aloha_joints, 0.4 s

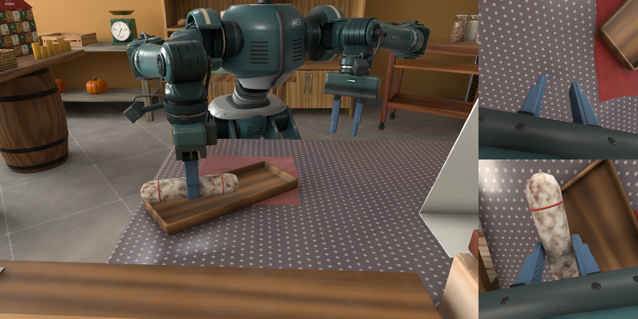R joints 89 39 -79 46 -98 97 -74, 602 -399 88, 0 0 -100, -99 17 0, 39. L joints 90 14 -82 83 85 -84 23, 515 -24 109, 15 -20 -97, -71 -71 4, 34. Torso joints 229. Base. Camera 1148 -516 386, -85 32 -41, 36 93 -1
[1.573, 0.249, -1.425, 1.444, 1.488, -1.472, 0.410, 0.31, 1.550, 0.684, -1.375, 0.800, -1.715, 1.690, -1.294, 0.35, 0.229, 0.000, 0.000, 0.000]

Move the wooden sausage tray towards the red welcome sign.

[1.531, -0.028, -1.459, 1.175, 1.436, -1.333, 0.183, 0.31, 1.553, 0.684, -1.374, 0.800, -1.715, 1.693, -1.294, 0.26, 0.228, 0.000, 0.000, 0.000]
